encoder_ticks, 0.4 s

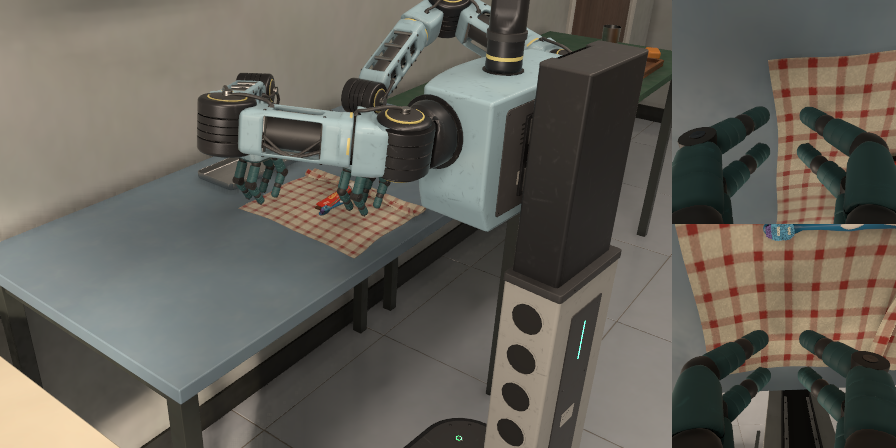R joints 114 0 -109 109 -71 66 8, 299 69 61, 0 -2 -100, 6 -100 2, 25, tips 19 -20 131, 19 21 131, -19 20 131, -19 -20 131. L joints 96 41 -101 95 -86 82 -33, 497 168 52, -1 0 -100, 6 -100 0, 24, tips 19 21 131, 19 -20 131, -19 -20 131, -19 20 131. Torso joints 649. Base. Camera -588 1058 715, 62 -63 -47, -72 -70 0
3347,2045,808,3291,1235,2801,2138,25,19,-20,131,19,21,131,-19,20,131,-19,-20,131,3136,2512,897,3131,1071,2986,1673,24,19,21,131,19,-20,131,-19,-20,131,-19,20,131,649,0,0,2048

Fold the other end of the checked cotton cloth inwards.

3303,1867,834,3097,1252,2826,2138,25,19,-20,132,19,20,131,-19,21,131,-19,-21,131,3129,2488,899,3082,1066,2981,1650,24,19,20,131,19,-20,131,-19,-21,130,-19,20,131,649,0,0,2048
